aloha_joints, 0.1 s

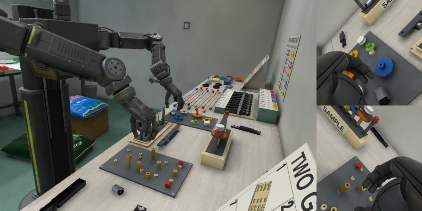R joints 107 49 -123 105 -120 44 -118, 570 -201 96, 0 0 -100, 98 18 0, 30, tips 13 18 104, 20 60 106, 6 60 105, -8 34 56, -18 33 50. L joints 94 58 -117 119 41 -54 77, 504 212 48, 0 0 -100, -100 9 0, 46, tips 12 -10 105, 20 -68 106, 5 -69 105, -8 -34 56, -18 -33 50. Torso joints 654. Base. Camera 829 -677 377, -39 86 -33, 90 43 6
[1.647, 1.017, -2.039, 2.080, 0.717, -0.936, 1.341, 0.57, 0.012, -0.010, 0.105, 0.020, -0.068, 0.106, 0.005, -0.069, 0.105, -0.008, -0.034, 0.056, -0.018, -0.033, 0.050, 1.861, 0.857, -2.147, 1.839, -2.086, 0.770, -2.055, 0.37, 0.013, 0.018, 0.104, 0.020, 0.060, 0.106, 0.006, 0.060, 0.105, -0.008, 0.034, 0.056, -0.018, 0.033, 0.050, 0.654, 0.000, 0.000, 0.000]

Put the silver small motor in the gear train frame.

[1.644, 1.016, -2.040, 2.079, 0.713, -0.937, 1.345, 0.57, 0.012, -0.010, 0.105, 0.020, -0.068, 0.105, 0.005, -0.069, 0.105, -0.008, -0.034, 0.056, -0.018, -0.033, 0.050, 1.861, 0.857, -2.147, 1.839, -2.086, 0.770, -2.055, 0.37, 0.013, 0.018, 0.104, 0.020, 0.060, 0.106, 0.006, 0.060, 0.105, -0.008, 0.034, 0.056, -0.018, 0.033, 0.050, 0.654, 0.000, 0.000, 0.000]
